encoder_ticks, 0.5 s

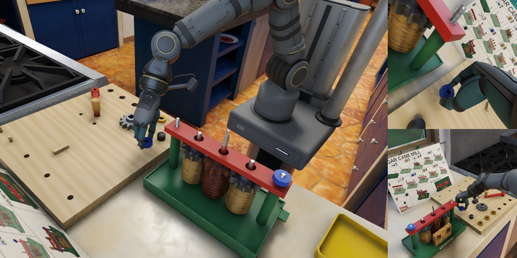R joints 19 22 -1 99 42 37 -70, 541 -96 63, 0 0 -100, 94 34 0, 14, tips 12 21 104, 12 57 105, 5 37 53. Torso joints 532. Base. Camera 846 267 471, -63 -48 -61, -67 74 11
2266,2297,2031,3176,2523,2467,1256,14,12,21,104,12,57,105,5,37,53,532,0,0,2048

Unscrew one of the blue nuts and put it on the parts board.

2274,2310,2041,3186,2540,2447,1232,0,14,32,101,15,45,102,5,38,53,532,0,0,2048
